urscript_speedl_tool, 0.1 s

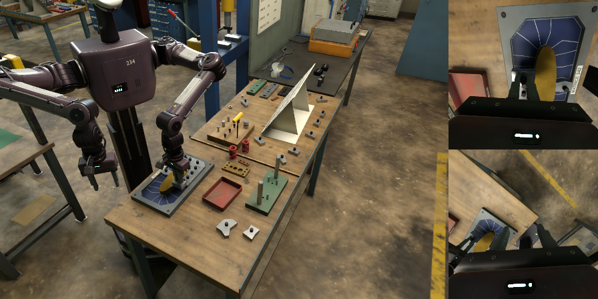R -421 745 728, 1 100 0, -97 1 -24, 59. L -206 891 897, 0 100 -1, -79 1 61, 12. Base. Camera 1826, -1 63 77, 100 2 0

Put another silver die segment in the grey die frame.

speedl(in_tool([0.000, 0.000, 0.000, 0.00, 0.00, 0.00]), a=5) # right
rq_move(117) # right
speedl(in_tool([-0.007, -0.006, 0.013, -0.08, 0.04, 0.09]), a=5) # left
rq_move(254) # left
set_base([0.000, 0.000, 0.00])
